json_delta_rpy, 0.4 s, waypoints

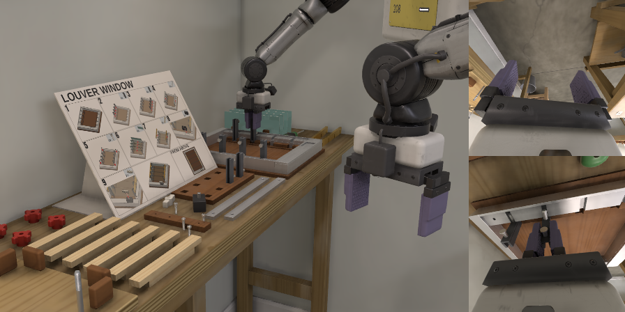R 300 -626 75, 0 0 -100, -83 55 0, 14. L 267 403 198, 0 0 -100, -58 82 0, 94. Base. Camera 527 1003 453, -10 -95 -28, -99 10 0

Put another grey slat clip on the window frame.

{"right": {"position": {"x": 0.0, "y": 0.0, "z": -10.2}, "rotation": {"roll": 0.0, "pitch": -0.1, "yaw": 0.0}, "grip": 0.09}, "left": {"position": {"x": 0.0, "y": -0.1, "z": 0.0}}, "base": {"forward": 0.1, "left": 0.2, "turn_left": 0.0}}
